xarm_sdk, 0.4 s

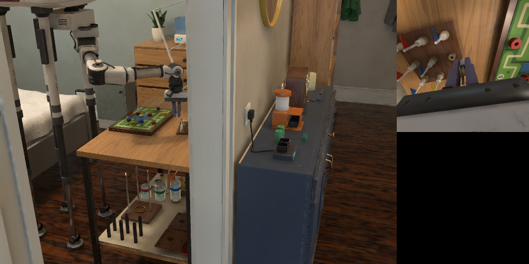R 755 -56 57, 0 0 -100, -97 -24 0, 11. Base. Camera 1566 -1974 820, -32 87 -38, 94 34 -1
arm.set_servo_cartesian([754.8, -55.8, 56.9, -179.8, -0.1, -76.1])
arm.set_gripper_position(84)
base.move(0.0, 0.0, 0.0)

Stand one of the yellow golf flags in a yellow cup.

arm.set_servo_cartesian([686.1, -75.4, 56.6, -179.9, 0.1, -76.1])
arm.set_gripper_position(63)
